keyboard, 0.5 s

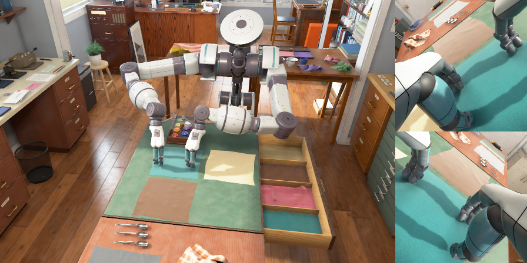R -199 1022 1311, 0 100 2, -3 2 -100, 55, tips 21 20 153, 30 95 154, 6 96 154. L -29 1022 1286, 0 100 1, 24 -1 97, 55, tips 21 -20 153, 29 -95 154, 6 -96 155. Base. Camera 1849, 0 55 84, 100 0 0

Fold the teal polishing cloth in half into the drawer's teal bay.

R> f3 s1 L> f2
